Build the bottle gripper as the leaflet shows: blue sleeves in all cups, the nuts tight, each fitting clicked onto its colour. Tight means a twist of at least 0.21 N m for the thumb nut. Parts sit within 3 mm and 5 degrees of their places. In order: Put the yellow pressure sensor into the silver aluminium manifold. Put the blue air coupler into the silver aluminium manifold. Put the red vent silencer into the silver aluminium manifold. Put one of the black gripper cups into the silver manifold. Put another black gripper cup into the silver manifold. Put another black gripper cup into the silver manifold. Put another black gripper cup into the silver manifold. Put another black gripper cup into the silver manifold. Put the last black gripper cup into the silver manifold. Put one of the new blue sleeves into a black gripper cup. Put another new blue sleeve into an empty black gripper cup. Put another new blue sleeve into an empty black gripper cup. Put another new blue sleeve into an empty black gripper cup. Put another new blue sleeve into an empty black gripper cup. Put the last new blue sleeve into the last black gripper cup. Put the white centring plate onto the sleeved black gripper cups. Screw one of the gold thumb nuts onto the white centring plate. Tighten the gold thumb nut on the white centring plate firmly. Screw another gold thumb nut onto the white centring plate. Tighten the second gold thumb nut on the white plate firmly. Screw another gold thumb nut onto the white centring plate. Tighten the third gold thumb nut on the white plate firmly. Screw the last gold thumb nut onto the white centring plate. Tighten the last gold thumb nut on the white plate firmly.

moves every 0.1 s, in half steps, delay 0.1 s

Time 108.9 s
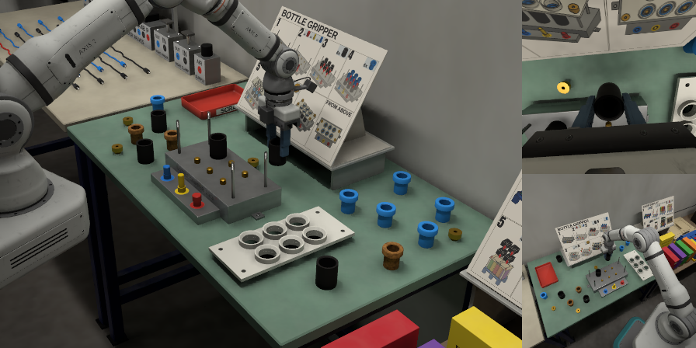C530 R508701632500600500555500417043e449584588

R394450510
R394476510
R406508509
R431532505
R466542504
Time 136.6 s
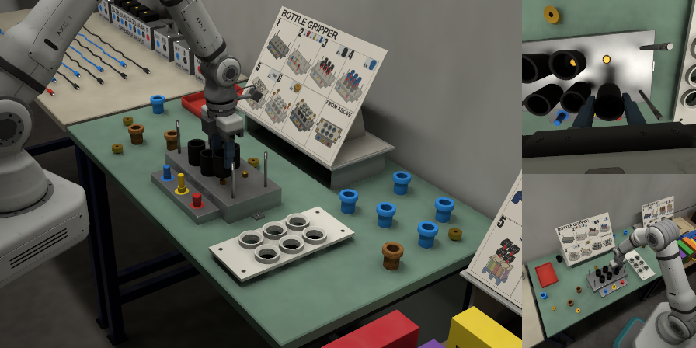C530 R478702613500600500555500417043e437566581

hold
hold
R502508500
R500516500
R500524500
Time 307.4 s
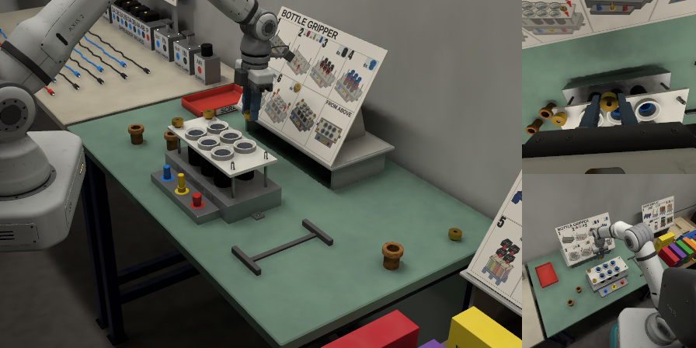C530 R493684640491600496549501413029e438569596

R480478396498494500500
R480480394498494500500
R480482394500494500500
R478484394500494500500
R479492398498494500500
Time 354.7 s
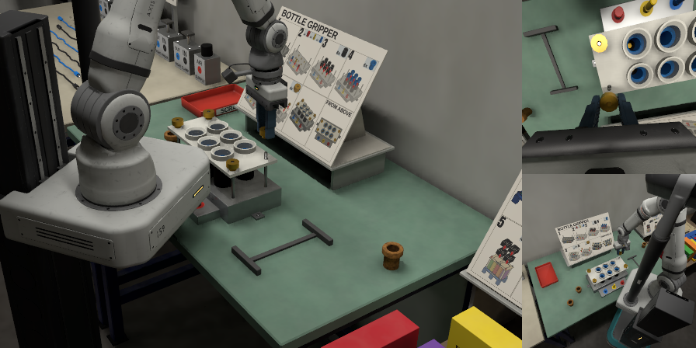C530 R503680609500600500454500589029e464546572

hold
R502514500
R500528500
R500542500
R500544500
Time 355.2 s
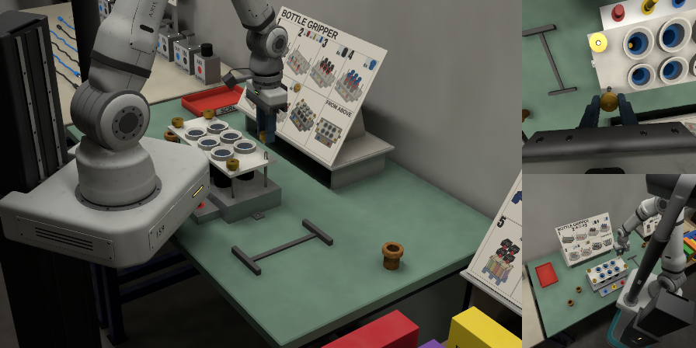C530 R504685609500600500454500589029e467548575

R500540498
R500532500
R500524500
R498518500
R500510500
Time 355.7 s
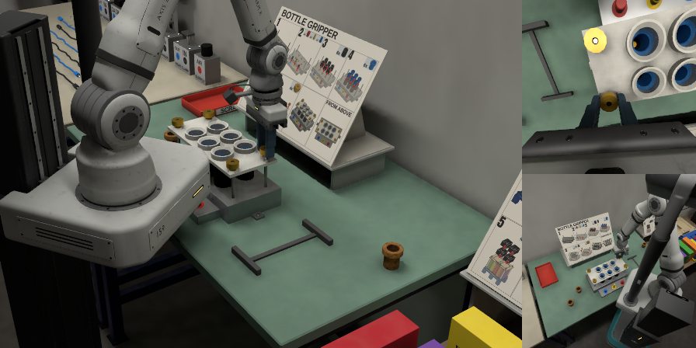C530 R504694609500600500454500589029e472552580

hold
hold
R500504500500548500500
R500504500500598500500
R500504500500624500500
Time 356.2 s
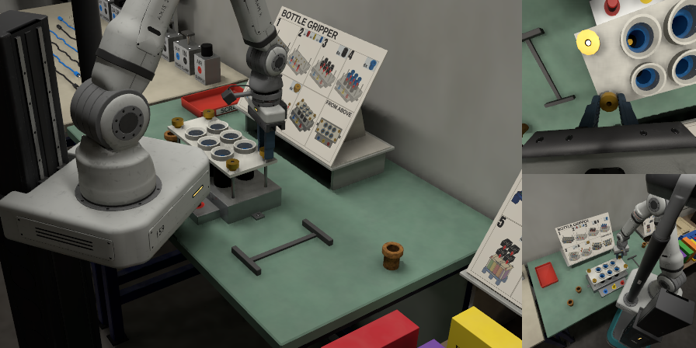C530 R504694609500600500484500599029e472552580

R500504500500628500500
R500504500500628500500
R500504500500628500500
R498504500500628500500
R498504500500628500500
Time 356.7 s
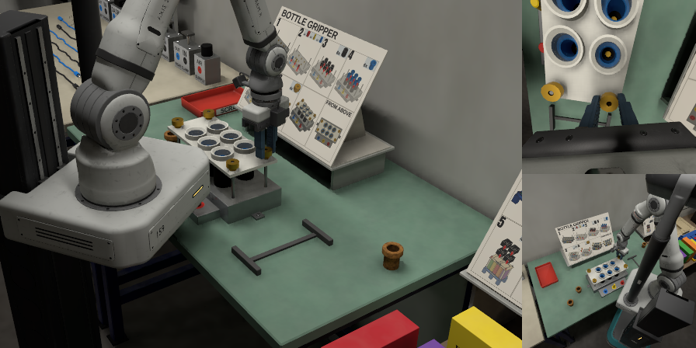C530 R504694609500600500581500559029e472552580

R498504500500628500500
R498504500500628500500
R498504500500628500500
R498504500500628500500
R498504500500628500500
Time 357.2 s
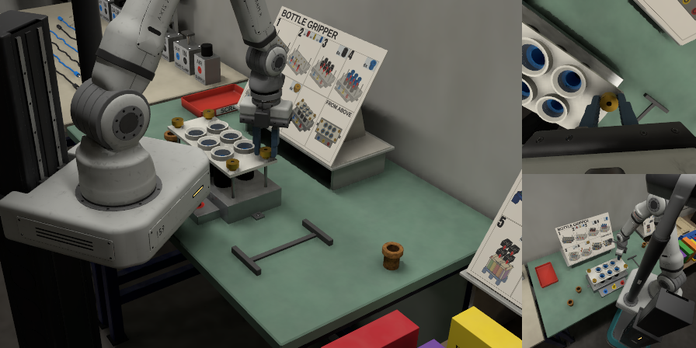C530 R504694609500600500589500454029e472552580

R498504500500628500500
R498504500500628500500
R498504500500628500500
R498504500500628500500
R498504502500626500500
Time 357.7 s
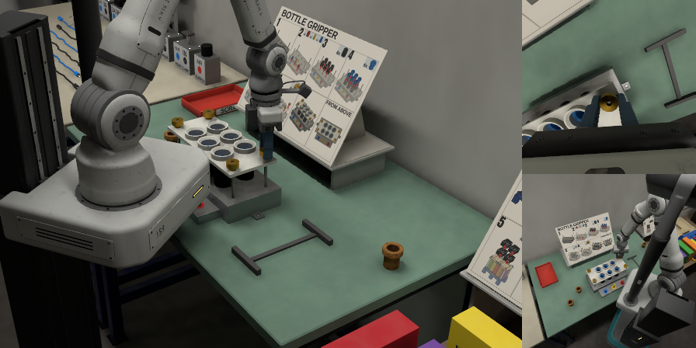C530 R504694609500600500498500400029e472552580

R498504502500626500500
R498504502502628500500
R498504502502628500500
R498504502500628500500
R498504502500628500500
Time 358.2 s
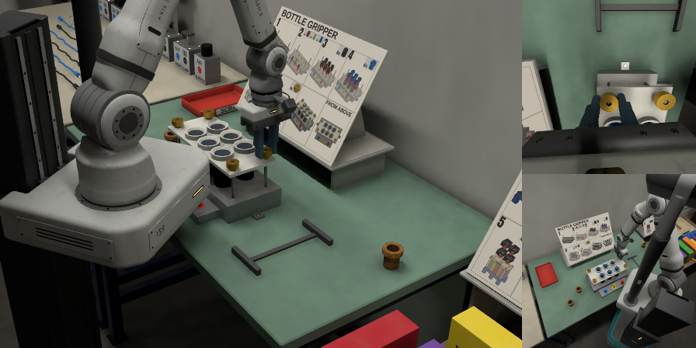C530 R504694609500600500410500456029e472552580

R498504502502628500500
R498504502502628500500
R500504502500620500500
R500504502500580500500
hold
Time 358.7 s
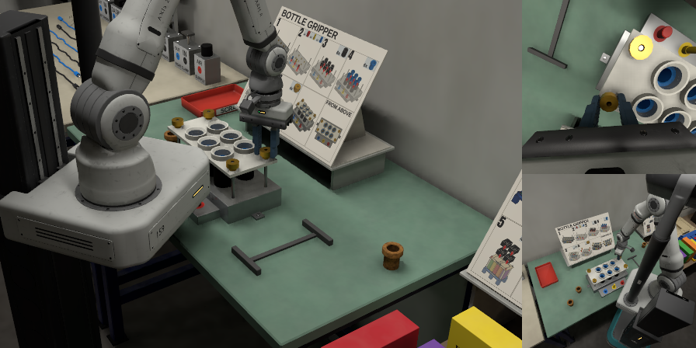C530 R504694609500600500414500551029e472552580

hold
hold
R500504502500500500515
R500504502500500500509
hold
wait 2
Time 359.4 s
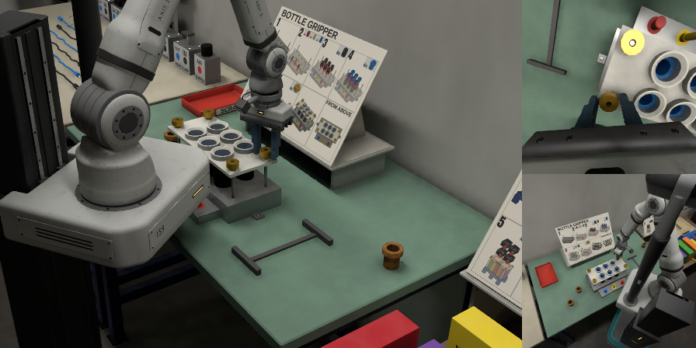C530 R504694609500600500415500553038e472553581

hold
R500500500500474500500
R498500500500428500500
R498500498500390500500
R500498498500376500500
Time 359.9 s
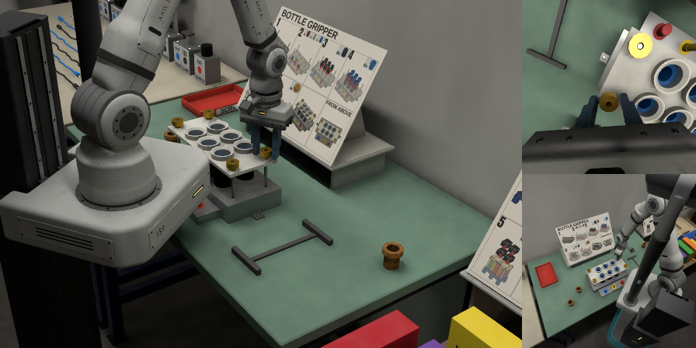C530 R503694609500600500403500524038e472552581

R500498500500374500500
R500500500500374500500
R500500500500374500500
R500500500500374500500
R500498500500374500500
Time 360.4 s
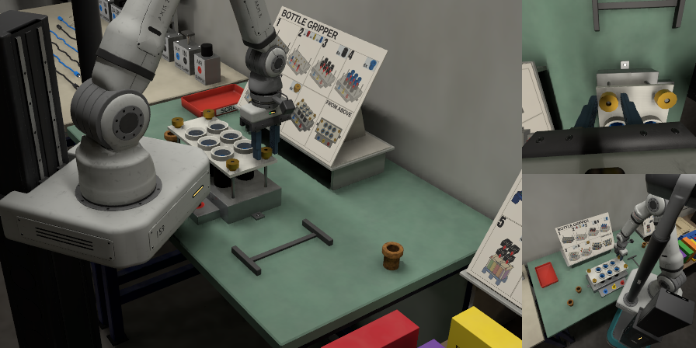C530 R503694609500600500435500424038e472552580

R500500500500374500500
R500500500500374500500
R500500500500374500500
R500498500500372500500
R500498500498372500500
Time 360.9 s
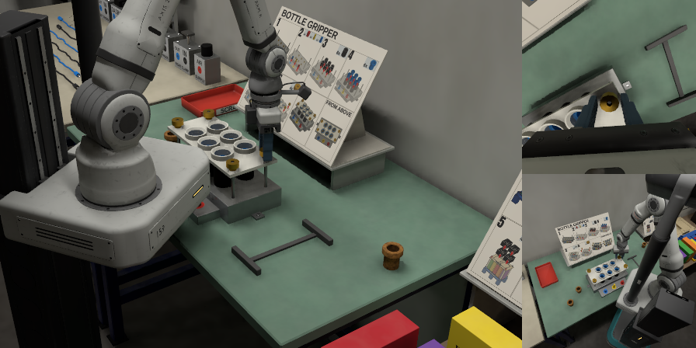C530 R503694609500600500539500408038e472552580

R500500500498374500500
R500500500500374500500
R500500500500374500500
R500498498500374500500
R500500500500374500500
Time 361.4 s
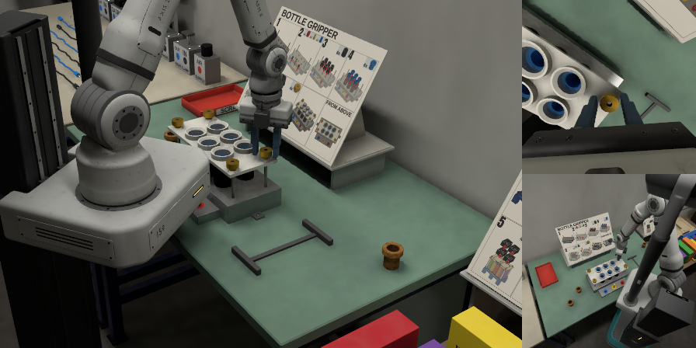C530 R503694609500600500600500494038e472552580

R500500500500374500500
R500500500500374500500
R500498500500374500500
R500498500500374500500
R500498500500374500500
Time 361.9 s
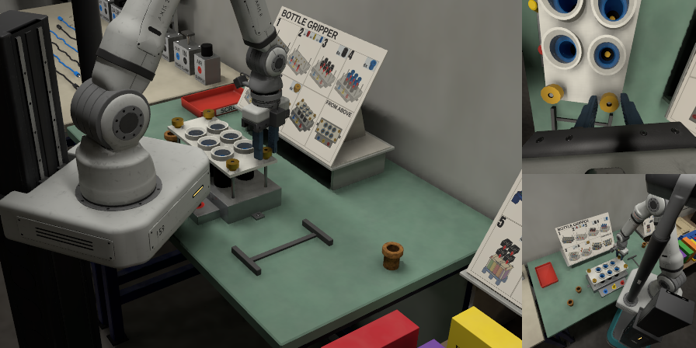C530 R503694609500600500550500586038e472552580

R500500500500374500500
R500500500502374500500
R500500500502400500463
R500498500500446500500
hold
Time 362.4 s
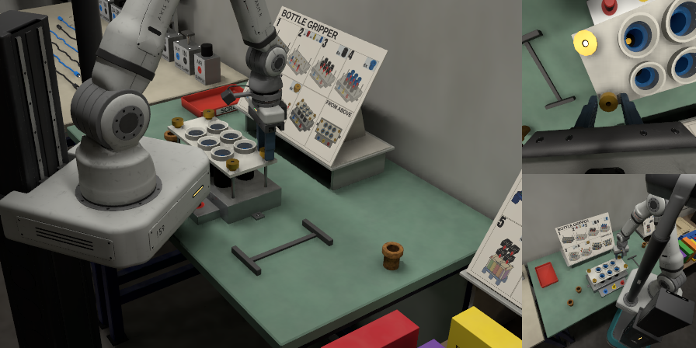C530 R503694609500600500456500590038e472552580

R500500500
hold
hold
R498500500500528500500
R498500500500574500500
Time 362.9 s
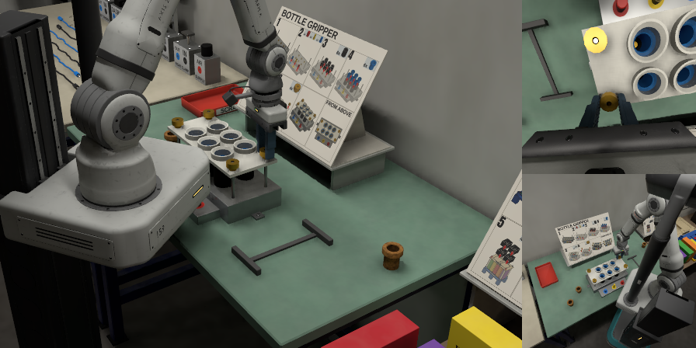C530 R504694609500600500459500591029e472552580

R498500500500610500500
R498500500500626500500
R500500500500628500500
R500500500500628500500
R500500500500628500500
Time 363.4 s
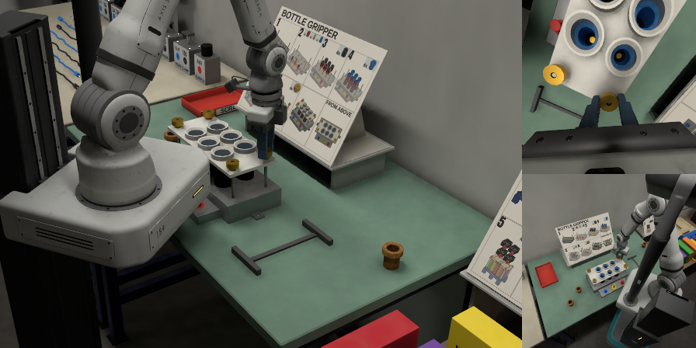C530 R504694609500600500557500582029e472552580

R498500500500626500500
R498500500500626500500
R498500500500626500500
R498500500500626500500
R498500500500626500500
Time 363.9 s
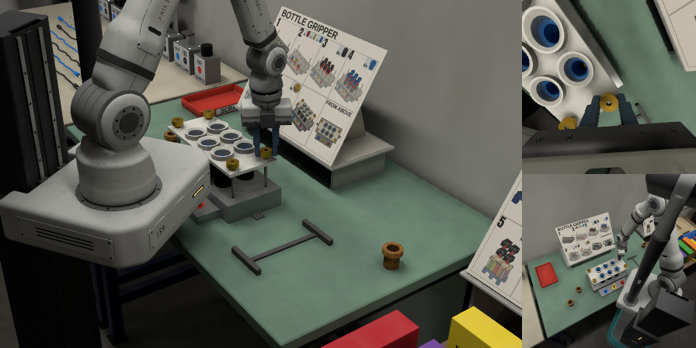C530 R504694609500600500599500486029e472552580

R498500500500628500500
R498500500500628500500
R498500500500626500500
R498500500500626500500
R498500500500626500500
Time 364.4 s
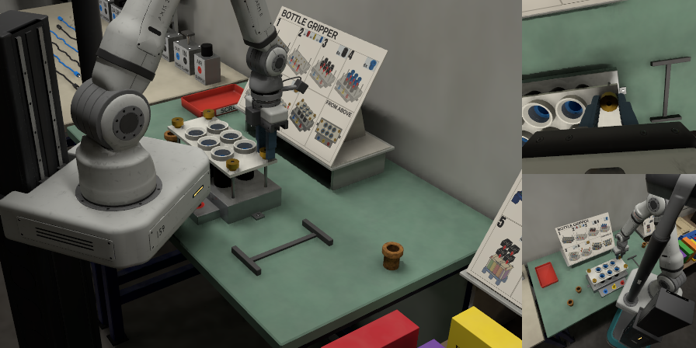C530 R504694609500600500531500405029e472552580

R498500500500626500500
R498500500500626500500
R498500500500628500500
R498500500500628500500
R498500500500626500500
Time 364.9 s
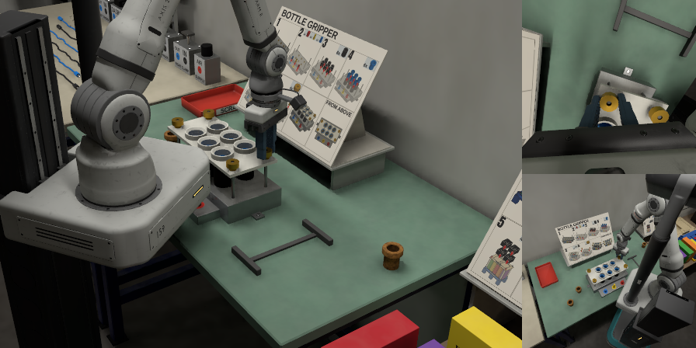C530 R504694609500600500428500430029e472552580

R498500500500626500500
R498500500500626500500
R498500500500626500500
R498500500500626500500
R498500500500600500500
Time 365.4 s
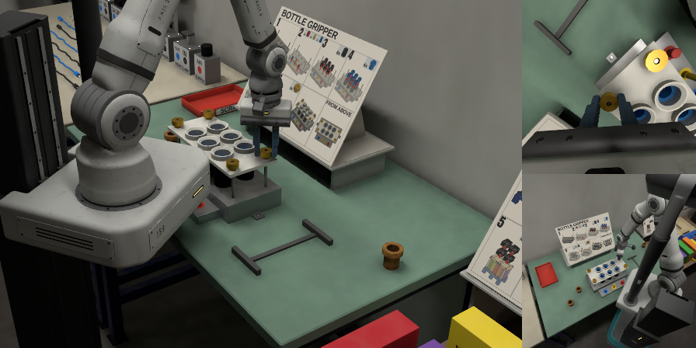C530 R504694609500600500405500532029e472552580

R498500500500554500500
hold
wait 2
R498500500500498500514
R498500500500498500509
hold
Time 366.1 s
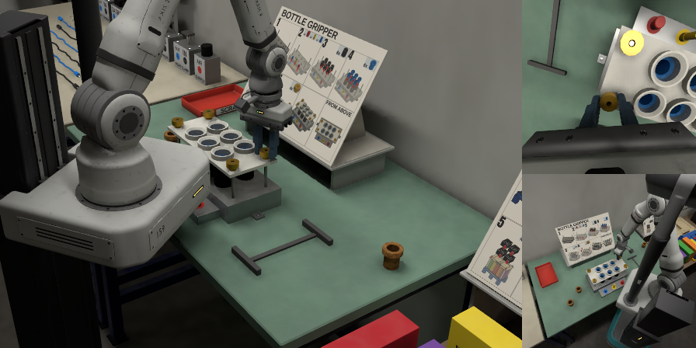C530 R504694609500600500416500554029e472552580

hold
hold
hold
R500500500500474500500
R500500500500428500500
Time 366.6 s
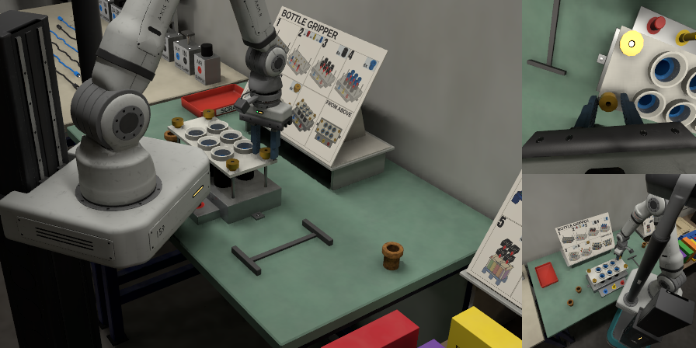C530 R503694609500600500413500548038e472552580

R500500500500390500500
R500500500500376500500
R500500500500374500500
R500500500500372500500
R500500500500372500500
